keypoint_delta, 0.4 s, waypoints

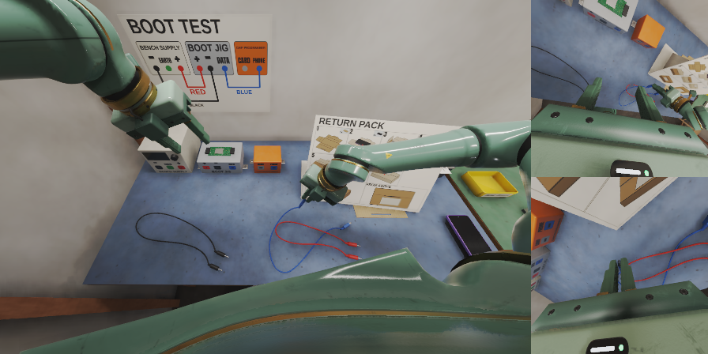R 133 494 267, -23 96 13, 80 27 -54, 7. L -162 269 279, 25 94 22, 95 -28 13, 60. Base. Head -13 55. Camera 601, 0 82 57, 100 0 0

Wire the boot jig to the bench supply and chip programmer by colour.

R467499511464485497453488511 L500553487505487511537490521 B500500500
